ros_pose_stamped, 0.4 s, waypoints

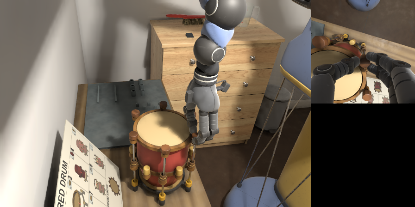R 637 143 271, 0 1 -100, -19 98 1, 14, tips 0 -18 176, 15 16 177, -15 21 178. Base. Camera 889 672 782, -19 -79 -58, -98 21 3
pose: {position: {x: 0.6365, y: 0.1433, z: 0.2710}, orientation: {x: -0.094, y: 0.996, z: 0.005, w: 0.001}}
gripper: {position: 0.0142}
thumb: {thumb_x: 0.0000, thumb_y: -0.0184, thumb_z: 0.1756}
index: {index_x: 0.0152, index_y: 0.0158, index_z: 0.1769}
middle: {middle_x: -0.0152, middle_y: 0.0207, middle_z: 0.1778}
base: {forward: 0.0000, left: 0.0000, turn_left: 0.000}

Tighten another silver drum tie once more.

pose: {position: {x: 0.6381, y: 0.1444, z: 0.2720}, orientation: {x: -0.092, y: 0.996, z: 0.006, w: 0.001}}
gripper: {position: 0.0201}
thumb: {thumb_x: 0.0000, thumb_y: -0.0217, thumb_z: 0.1760}
index: {index_x: 0.0152, index_y: 0.0194, index_z: 0.1773}
middle: {middle_x: -0.0152, middle_y: 0.0244, middle_z: 0.1782}
base: {forward: 0.0001, left: 0.0000, turn_left: 0.000}
